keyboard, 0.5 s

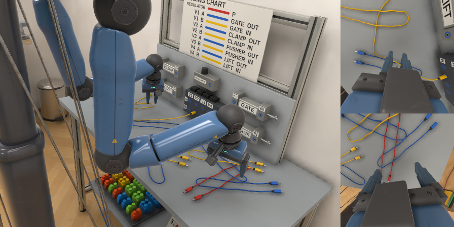R 226 573 734, 17 94 30, 86 0 -50, 94. L -41 603 1235, -3 94 35, 99 -2 14, 25. Base. Camera 702, 4 48 88, 100 -8 0

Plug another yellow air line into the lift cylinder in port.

L> a134 f10 w34 k1 q54 l1
